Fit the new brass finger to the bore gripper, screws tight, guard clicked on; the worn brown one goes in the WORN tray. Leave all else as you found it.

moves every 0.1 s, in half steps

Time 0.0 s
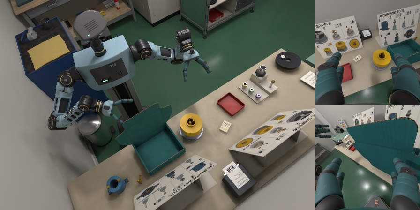C556 R426715380589545494473542413112t519434631i519566631m481566631r481434631e312732381 L523699421525557421403509476112t519566631i519434631m481434631r481566631e497735497

R498500501 L496498501
R498496501 L496494501
R497486503e500488500 L498486501e500488500
R497472503e500474500 L499474502e498474501
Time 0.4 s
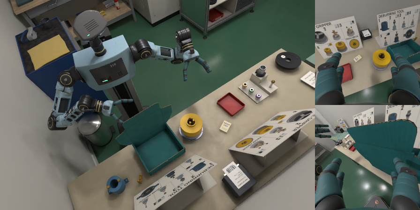C556 R426714380589545494473542413112t519434631i519566631m481566631r481434631e313731381 L523698420525557422403509476112t519566631i519434631m481434631r481566631e497734497

R497458503e498458501 L499458502e498460501
R498446501e501450498 L497444503e502448499
R498434501e505444495 L496432501e510436497
R498436501e503444497 L496436501e506438498
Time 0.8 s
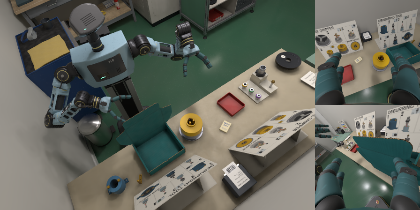C556 R426704380589545494473542413112t519434631i519566631m481566631r481434631e313723380 L523688421525557421403509476112t519566631i519434631m481434631r481566631e498726497

R498440501e501444498 L498440501e504442501
R497444503e500446500 L499444502e501446502
R497446503e500446500 L497444503e500446500
R497446503e500446500 L497446503e500448500
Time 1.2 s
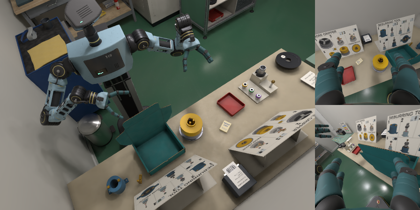C556 R426694380589545494473542413112t519434631i519566631m481566631r481434631e313714380 L523678421525557422403509476112t519566631i519434631m481434631r481566631e498716497

R498448501e500448500 L496446501e500448500
R498448501e500448500 L498446501e500448500
R498446501e500448500 L498444501e500446500
R496444501e500446500 L496446501e500446500
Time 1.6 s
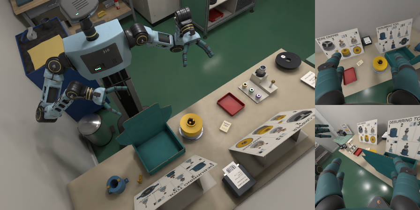C556 R426685379589545494473542413112t519434631i519566631m481566631r481434631e313704380 L523669420525557422403509476112t519566631i519434631m481434631r481566631e498707497

R497446503e500448500 L497448503e498448501
R497448503e498448501 L497448503e498450501
R497450503e499450502 L497448503e498450501
R496456501e495450505 L496454501e494454502
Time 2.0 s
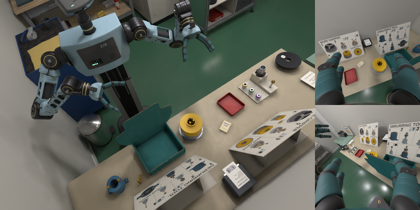C556 R426676380589545494473542413112t519434631i519566631m481566631r481434631e313695380 L523660421525557421403509476112t519566631i519434631m481434631r481566631e498698497

R498466501e493458506 L496466501e490464503
R498480501 L496480501
hold
hold
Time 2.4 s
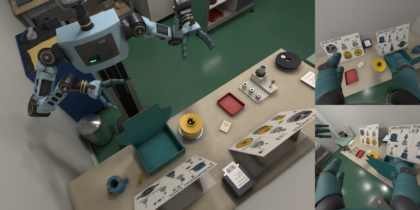C556 R426673380589545494473542413112t519434631i519566631m481566631r481434631e312690381 L522657421525557421403509476112t519566631i519434631m481434631r481566631e496693497

hold
hold
hold
hold
B505504498
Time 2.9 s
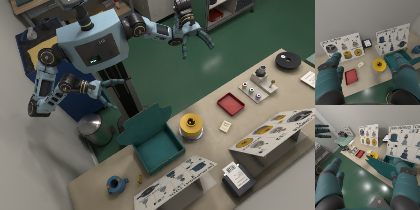C556 R426673380589545494473542413112t519434631i519566631m481566631r481434631e312690381 L523657421525557422403509476112t519566631i519434631m481434631r481566631e497693497

B514513494
B526524488
B536532483
R517504493 B543538481
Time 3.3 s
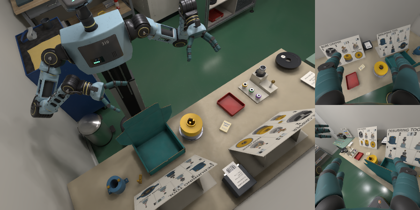C556 R432673374589544491471542414112t519434631i519566631m481566631r481434631e321690378 L530656412523556421403510479112t519566631i519434631m481434631r481566631e509693488

B545541480
B543539480
B538534482
B529526487
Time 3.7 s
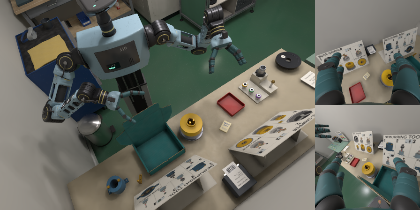C556 R451673359588545487466542416112t519434631i519566631m481566631r481434631e337690371 L551658392518557420402509484112t519566631i519434631m481434631r481566631e530693471

B518516492
hold
hold
hold
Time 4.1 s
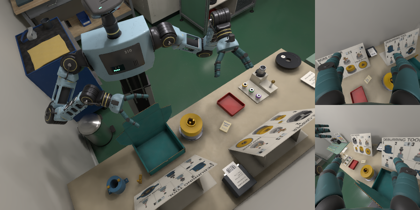C556 R454673356588545485464542416112t519434631i519566631m481566631r481434631e340690369 L554657387517557419401509486112t519566631i519434631m481434631r481566631e536693466

hold
hold
hold
hold
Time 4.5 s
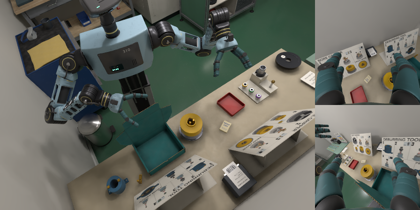C556 R454673356588545485464542416112t519434631i519566631m481566631r481434631e341690369 L554657387517557420401509486112t519566631i519434631m481434631r481566631e536693466

hold
hold
hold
hold
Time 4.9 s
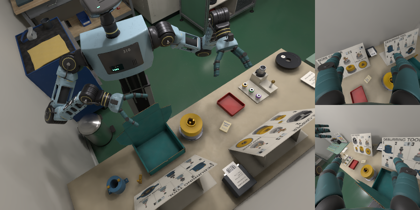C556 R453673356588545485465542416112t519434631i519566631m481566631r481434631e341690369 L554657388517557419401509486112t519566631i519434631m481434631r481566631e536693466

hold
R486510473494490510500t500503500i500497500m500497500r500503500
R472518443487482520500t500512500i500488500m500488500r500512500
R456528413479472530500t500512500
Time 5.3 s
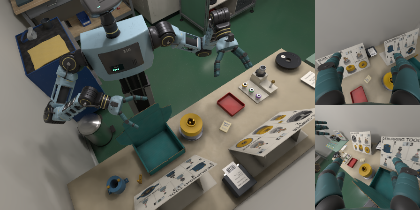C556 R452675352586549488466538414107t519439632i519562632m481562632r481438632e339688368 L554657387517557419401509486112t519566631i519434631m481434631r481566631e536693466

R450530398476466535500t500511500i500489500m500489500r500511500
R445534388475462538500t500511499i500490499m500490499r500510499
R447536388475462538500t500511500i500489500m500489500r500511500
R446544390475464538500t500511500i500489500m500489500r500511500
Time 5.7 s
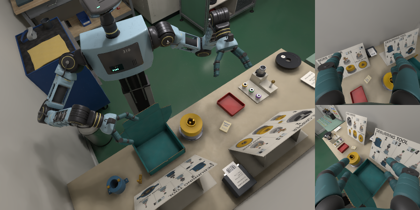C556 R443681334576565497480519404077t519454631i519548631m481548631r481452631e340681363 L554657387517557419401509486112t519566631i519434631m481434631r481566631e536693466

R447552396476468540500t500512500i500488500m500488500r500512500
R445566405479472537500t500506500i500489500m500489500r500511500
R446576415483476536500t500505500i500496500m500496500r500504500
R447590427486482531500t500503500i500495500m500495500r500505500
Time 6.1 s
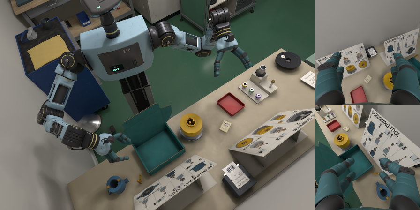C556 R433692317560580502496505400056t519464631i519536631m481536631r481464631e344677359 L554657387517557419401509486112t519566631i519434631m481434631r481566631e536693466

R450600439489488528500t500505499i500493499m500493499r500507499
R452612451492494525500t500515497i500477495m500477495r500523495
R454616461496498522500t500505499i500493499m500493499r500507499
R458618468497500519500t500496501i500505501m500505501r500495501
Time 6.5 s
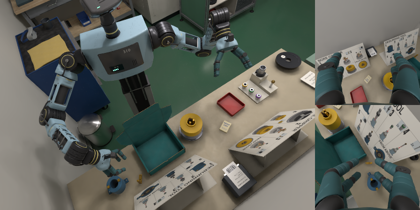C556 R425710307548588502502501400031t519475629i519522629m481522629r481478629e346679359 L554657387517557419401509486112t519566631i519434631m481434631r481566631e536693466

R464618473496500518500
R473616478498500515500
R483610484497500513500
R493604489
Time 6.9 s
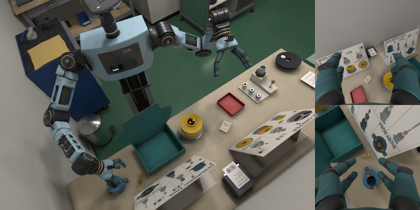C556 R420730302540592502503501400049t519467631i519532631m481532631r481468631e349683360 L554657387517557419401509486112t519566631i519434631m481434631r481566631e536693466

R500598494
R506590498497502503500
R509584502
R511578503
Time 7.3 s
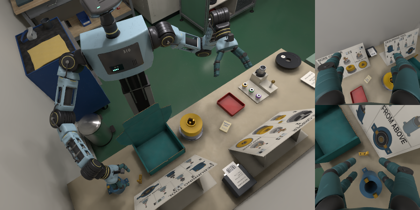C556 R420746301537593502503501400050t519467631i519533631m481533631r481467631e353687361 L554657387517557419401509486112t519566631i519434631m481434631r481566631e536693466

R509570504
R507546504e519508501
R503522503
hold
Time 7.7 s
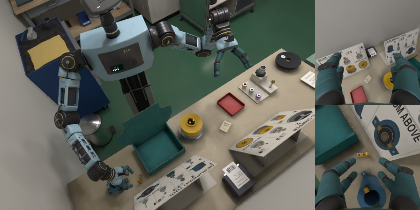C556 R422756302537593501502500400050t519467631i519533631m481533631r481467631e357690362 L554657387517557419401509486112t519566631i519434631m481434631r481566631e536693466

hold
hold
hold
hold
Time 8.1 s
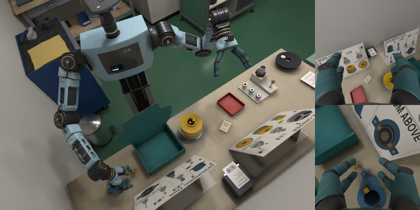C556 R422756302537593501502500400050t519467631i519533631m481533631r481467631e357689362 L554657387517557419401509486112t519566631i519434631m481434631r481566631e536693466

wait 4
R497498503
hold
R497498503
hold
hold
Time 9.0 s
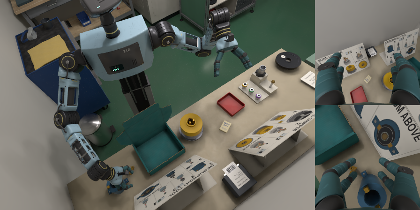C556 R422756302537593501502500400050t519467631i519533631m481533631r481467631e356689362 L554657387517557419401509486112t519566631i519434631m481434631r481566631e536693466

R496494509503522505500t500505500i500495500m500495500r500505500
R496488518505546511500
R495482526508568514500t500505500i500495500m500495500r500505500
R494482531509578516500t500505499i500493498m500493498r500507498
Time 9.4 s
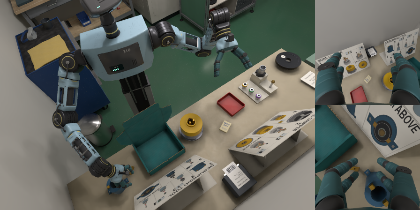C556 R421754304532595496481502402041t519472631i519529631m481529631r481471631e354690363 L554657387517557419401509486112t519566631i519434631m481434631r481566631e536693466

R496480532509582516500t500515496i500477493m500477493r500523493
R496484530509584518500t500506499i500491498m500491498r500509498
R497486528509582516500t500497501i500504501m500504501r500496501
R497492528510580514500i500511503m500511503r500489503
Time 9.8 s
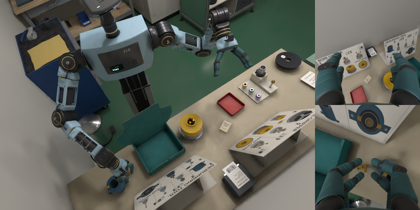C556 R420752309518598488436502423022t519479630i519517629m481517629r481483629e352691364 L554657387517557419401509486112t519566631i519434631m481434631r481566631e536693466

R495498526509576510500e513508501
R495504526506574509500
R495508526506572507500
R497512526505570503500
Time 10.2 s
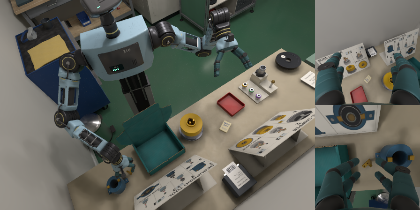C556 R420752313507599487409501459035t519474631i519525631m481525631r481475631e354693365 L554657387517557419401509486112t519566631i519434631m481434631r481566631e536693466

R496514524504566501500
R496516522504564501500
R494516522504564501500
R494518522504564501500
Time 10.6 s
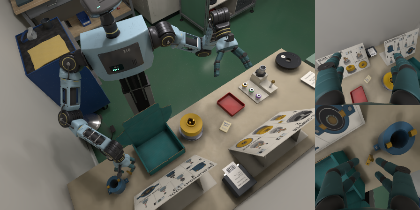C556 R419755317501599488400501497035t519474631i519526631m481526631r481474631e356697368 L554657387517557419401509486112t519566631i519434631m481434631r481566631e536693466

R496518522502562501500e511514511
R495516518502554501500
R495510514502536501500
R496504507500518500500
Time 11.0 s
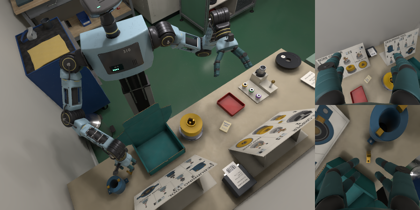C556 R419758320497599490405500530035t519474631i519526631m481526631r481474631e358699370 L554657387517557419401509486112t519566631i519434631m481434631r481566631e536693466

hold
hold
hold
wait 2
R496522499502498499500t500503499i500495499m500495499r500505499
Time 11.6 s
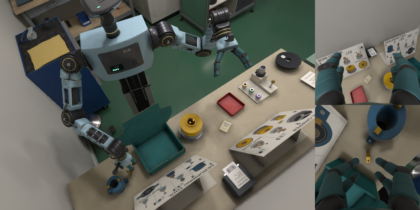C556 R418758320497599490405500532035t519474631i519526631m481526631r481474631e358699370 L554657387517557419401509486112t519566631i519434631m481434631r481566631e536693466

R493544496t500516495i500476492m500476492r500524492
R491558496t500504499i500494499m500494499r500506499
R493552496t500517494i500475489m500475489r500525489
R495534497t500495503i500509504m500509504r500491504
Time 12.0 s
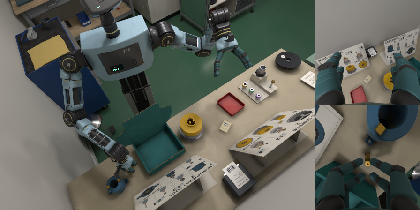C556 R418766319497600492405500532009t519485628i519511627m481511627r481489627e360701371 L554657387517557419401509486112t519566631i519434631m481434631r481566631e536693466

hold
Rt500491504i500515506
Rt500496501i500508502
Rt500499500i500502500
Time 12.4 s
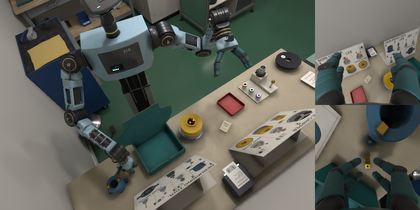C556 R418768319497600491405500532027t519478631i519522631m481520631r481480631e360701371 L554657387517557419401509486112t519566631i519434631m481434631r481566631e536693466

Rt500506500i500494500m500495500r500505500
Rt500505500i500494500
Rt500505500i500495500
Rt500506500i500494500m500495500r500505500
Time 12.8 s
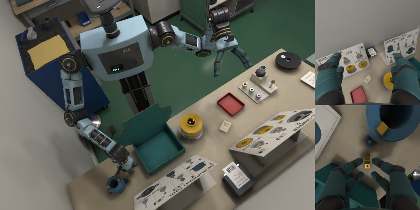C556 R417768319497600491405500532017t519483631i519517631m481516631r481484631e360701371 L554657388517557419401509486112t519566631i519434631m481434631r481566631e536693466

Ri500494500m500495500r500505500
Rt500506500i500495500m500495500r500505500
Rt500501500m500495500r500505500
Ri500499499m500495500r500505500
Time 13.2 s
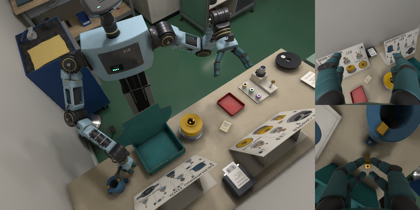C556 R418768319497600491405500532009t519488632i519513632m481510631r481490631e360701371 L554657387517557419401509486112t519566631i519434631m481434631r481566631e536693466

Rm500495500r500505500
Rt500503499i500497499m500499500r500501500
Rt500517492i500475488m500479488r500521488
Rt500530482i500458470m500462469r500538469
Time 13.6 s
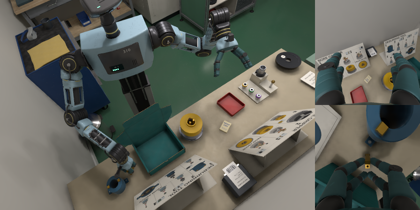C556 R417768319497600491405500532007t519489631i519512631m481506631r481494631e360701371 L554657387517557419401509486112t519566631i519434631m481434631r481566631e536693466

Rt500537472i500451452m500456452r500544452
Rm500457454r500543454
Rt500535474
Rt500534474
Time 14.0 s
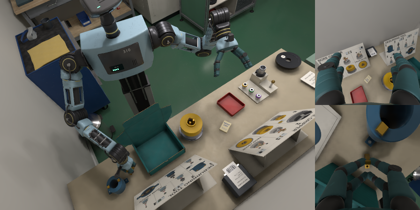C556 R417768319497600491405500532004t519491630i519511631m481504629r481496629e360701371 L554657387517557419401509486112t519566631i519434631m481434631r481566631e536693466

hold
hold
R499482502
R499462502
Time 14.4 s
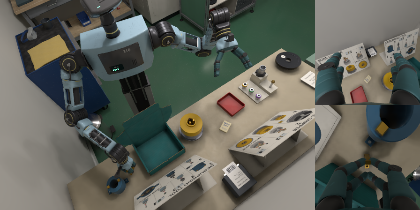C556 R418768319497600491405500532004t519491630i519511631m481504629r481496629e360701371 L554657387517557419401509486112t519566631i519434631m481434631r481566631e536693466

R498432501
R498408499500498500500e484478479
R502390493500492500500e488470472
R507382486500486500500e499464465
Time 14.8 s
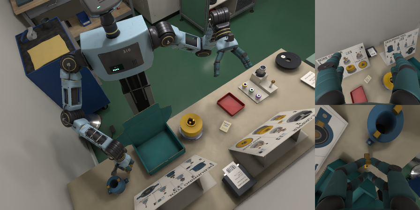C556 R418754318497600490405500530004t519491630i519511631m481504629r481496629e357698369 L554657387517557419401509486112t519566631i519434631m481434631r481566631e536693466

R515382473500472500500
R524386458502460499500
R532392448502448501500
R534398443501444502500
